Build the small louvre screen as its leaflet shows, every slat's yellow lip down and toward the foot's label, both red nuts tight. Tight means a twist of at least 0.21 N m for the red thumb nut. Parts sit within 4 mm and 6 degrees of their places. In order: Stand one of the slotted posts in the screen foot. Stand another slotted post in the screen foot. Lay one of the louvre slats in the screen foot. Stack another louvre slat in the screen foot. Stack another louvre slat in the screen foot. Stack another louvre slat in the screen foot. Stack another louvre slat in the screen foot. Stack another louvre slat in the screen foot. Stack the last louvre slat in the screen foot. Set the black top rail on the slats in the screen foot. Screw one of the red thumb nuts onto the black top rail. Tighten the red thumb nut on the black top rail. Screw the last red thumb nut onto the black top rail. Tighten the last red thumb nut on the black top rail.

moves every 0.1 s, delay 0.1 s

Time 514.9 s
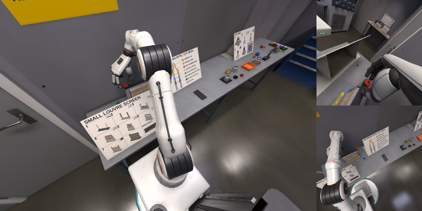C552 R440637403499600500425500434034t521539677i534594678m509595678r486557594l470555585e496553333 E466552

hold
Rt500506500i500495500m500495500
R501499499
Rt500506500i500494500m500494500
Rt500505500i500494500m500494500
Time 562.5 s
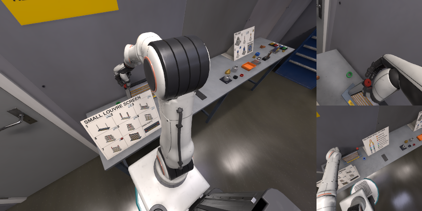C552 R441637404501600502418500557034t521539676i534595678m509594678r486557594l470555584e506534300 E466552

R502499500499470501500
R501500500499468501500
R501500500498468501500
R502500501498467500500
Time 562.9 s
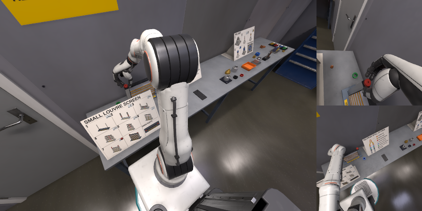C552 R440637404500600502402500521034t521539676i534595678m509594678r486557594l470555584e505537308 E466552

R502499501498467500500
R502499500498468500500
R502500499498470500500
R501500499498473500500
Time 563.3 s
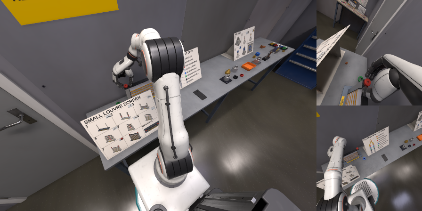C552 R441637404499600502404500471034t521539676i534595678m509594678r486557594l470555584e501544322 E466552

R500499499499477499500
R500499499499482499500
R500500499498488499500
R500501500499493499500
